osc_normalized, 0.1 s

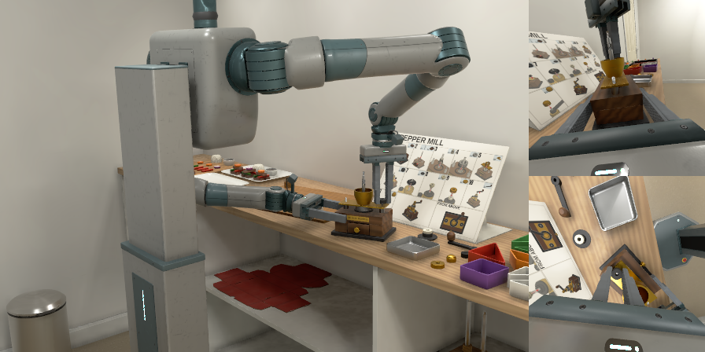R 535 -177 116, 0 0 -100, -88 47 0, 23. L 492 -79 58, 40 -91 -9, -92 -40 0, 100. Base. Camera -842 -1400 607, 59 78 -22, 79 -61 -3

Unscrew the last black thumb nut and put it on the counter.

[0.000, 0.000, 0.020, 0.000, 0.000, 0.000, 0.84, 0.000, 0.000, 0.000, 0.000, 0.000, 0.000, -0.41, 0.000, 0.000, 0.000]
